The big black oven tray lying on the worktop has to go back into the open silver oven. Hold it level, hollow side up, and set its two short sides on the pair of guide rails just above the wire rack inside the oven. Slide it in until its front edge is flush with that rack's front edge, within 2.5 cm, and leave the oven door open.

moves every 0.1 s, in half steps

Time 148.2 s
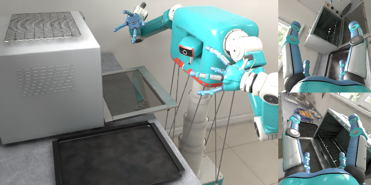C530 R490586549475507404408528526126t500427623i572500623m500572623r428500623e500627657 L556588437423506563563521575126t500573623i573500623m500427623r427500623e623641437

R501498501 L501498501
L496500498501498499500
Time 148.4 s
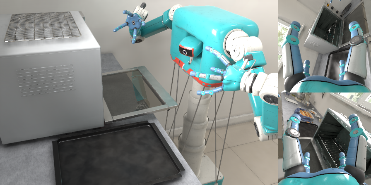C530 R490586549475507404408528526126t500427623i572500623m500572623r428500623e500627657 L556588437423506563563521575126t500573623i573500623m500427623r427500623e623641437

L487504498503494494500
R500496500 L473510495507488490500
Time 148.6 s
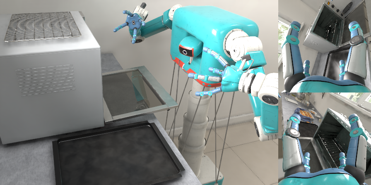C530 R490586549475507404408528526126t500427623i572500623m500572623r428500623e500627657 L554589436421507561561518577126t500573623i573500623m500427623r427500623e624641438

L459516491509482486500
L448522488512476481500
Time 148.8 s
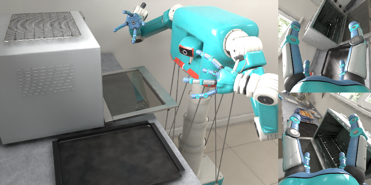C530 R490586549475507404408528526126t500427623i572500623m500572623r428500623e500627657 L548591435417510555556511582126t500573623i573500623m500427623r427500623e624642438

L442524488514474479500
L445526488514474479500
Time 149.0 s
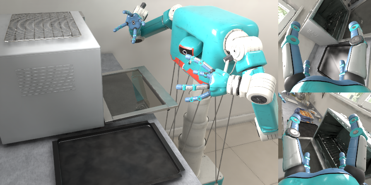C530 R490586549475507404408528526126t500427623i572500623m500572623r428500623e500627657 L542594434413514548548503587126t500573623i573500623m500427623r427500623e624641438

L448528488514474479500
L451530488514472479500
